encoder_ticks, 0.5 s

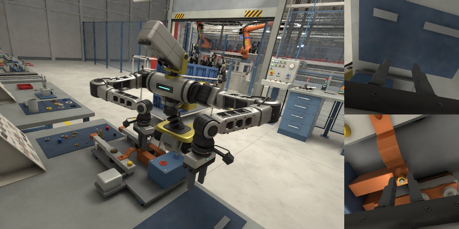R joints 85 7 -98 112 -98 84 -64, 288 42 104, 0 0 -100, -18 -98 0, 23. L joints 118 79 -121 105 -86 85 -72, 389 413 167, 0 0 -100, 100 -9 0, 45. Torso joints 426. Base. Camera 865 646 588, -75 -57 -34, -63 77 10
3013,2126,934,3319,935,3005,1318,23,3390,2949,666,3238,1070,3016,1234,45,426,0,0,2048

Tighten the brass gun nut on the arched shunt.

3043,2122,909,3318,955,2974,550,23,3390,2949,666,3238,1070,3016,1234,45,426,0,0,2048
